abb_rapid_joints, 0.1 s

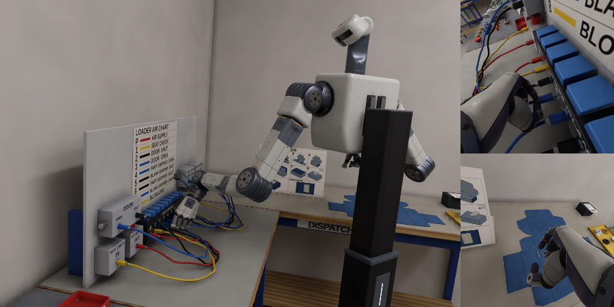R joints -21 35 14 130 0 -93 97, 384 -459 227, 36 4 -93, 10 -99 0, 19, tips 17 23 106, 17 70 107, 6 44 75, -10 40 66, -21 39 59. L joints 2 29 -4 82 -9 -97 145, 398 529 40, 27 25 -93, 74 -67 4, 0, tips 18 -40 106, 19 -52 107, 7 -46 62, -10 -43 55, -22 -42 51. Torso joints 937. Base. Camera -836 1130 574, 81 -56 -16, -55 -83 7
T_ROB_R: MoveAbsJ [-21.3,35.2,13.7,130.5,0.3,-92.9,97.4], vmax, fine, tool0;
T_ROB_R: g_MoveTo 18.8;
T_ROB_R: Set_thumb [17.1,23.3,105.8];
T_ROB_R: Set_index [17.3,70.4,107.4];
T_ROB_R: Set_middle [6.4,43.8,74.5];
T_ROB_R: Set_ring [-9.8,40.5,66.1];
T_ROB_R: Set_little [-21.4,38.8,59.2];
T_ROB_L: MoveAbsJ [1.6,28.6,-4.0,81.5,-8.8,-96.7,145.2], vmax, fine, tool0;
T_ROB_L: g_MoveTo 0.0;
T_ROB_L: Set_thumb [17.6,-40.5,105.7];
T_ROB_L: Set_index [19.2,-51.9,107.5];
T_ROB_L: Set_middle [6.8,-45.5,61.8];
T_ROB_L: Set_ring [-9.8,-43.4,55.3];
T_ROB_L: Set_little [-21.8,-41.8,50.6];
Set_torso [937.4];
Set_base [0.0,0.0,0.0];

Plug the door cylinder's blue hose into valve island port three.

T_ROB_R: g_MoveTo 19.0;
T_ROB_R: Set_thumb [17.0,23.3,105.8];
T_ROB_R: Set_middle [6.4,43.8,73.8];
T_ROB_R: Set_ring [-9.8,40.5,66.3];
T_ROB_R: Set_little [-21.1,38.8,59.1];
T_ROB_L: MoveAbsJ [2.4,28.6,-4.0,81.0,-8.8,-96.8,144.9], vmax, fine, tool0;
T_ROB_L: Set_thumb [18.8,-49.6,100.5];
T_ROB_L: Set_index [20.9,-43.3,102.3];
T_ROB_L: Set_middle [6.8,-45.5,62.8];
T_ROB_L: Set_ring [-9.9,-43.5,55.0];
T_ROB_L: Set_little [-22.2,-41.5,51.0];
